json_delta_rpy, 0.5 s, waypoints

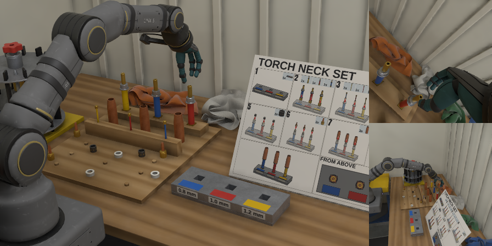R 688 -5 176, 0 0 -100, 100 0 0, 34, tips 13 16 104, 18 62 105, 4 62 105. Base. Camera -610 -789 792, 76 47 -45, 51 -86 -5

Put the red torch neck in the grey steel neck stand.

{"arm": {"position": {"x": -2.3, "y": -2.4, "z": -62.0}, "rotation": {"roll": 0.0, "pitch": 0.0, "yaw": -0.5}, "thumb": {"thumb_x": 0.3, "thumb_y": 0.2, "thumb_z": 0.3}, "index": {"index_x": 0.0, "index_y": 0.2, "index_z": 0.0}, "middle": {"middle_x": 0.0, "middle_y": 0.1, "middle_z": 0.0}}, "base": {"forward": 0.2, "left": 0.2, "turn_left": 0.0}}
